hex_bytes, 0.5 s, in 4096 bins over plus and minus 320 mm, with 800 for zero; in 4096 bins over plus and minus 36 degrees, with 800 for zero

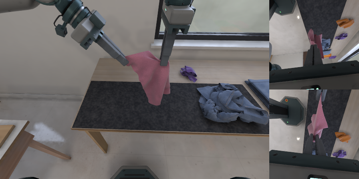R 103 232 338, 0 100 0, 3 0 100, 10. L -36 235 342, 64 77 -2, 3 0 100, 2. Base. Head 0 49. Camera 639, 0 75 66, 100 0 0

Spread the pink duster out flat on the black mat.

7AF80078B803806801A887FE8097F08058577FBFFD800800800800800
